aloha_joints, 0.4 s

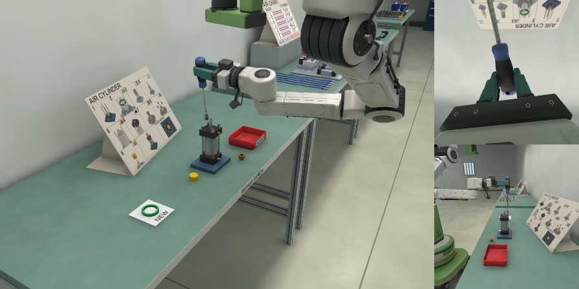R joints 95 57 -114 116 -58 -19 97, 845 -99 356, 98 21 4, -20 96 -19, 33. Torso joints 569. Base. Camera -52 676 684, 65 -61 -45, -68 -73 1
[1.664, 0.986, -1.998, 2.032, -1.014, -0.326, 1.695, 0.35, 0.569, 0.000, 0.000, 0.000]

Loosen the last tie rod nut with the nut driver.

[1.544, 1.007, -2.086, 2.076, -0.912, -0.748, 1.543, 0.01, 0.570, 0.000, 0.000, 0.000]
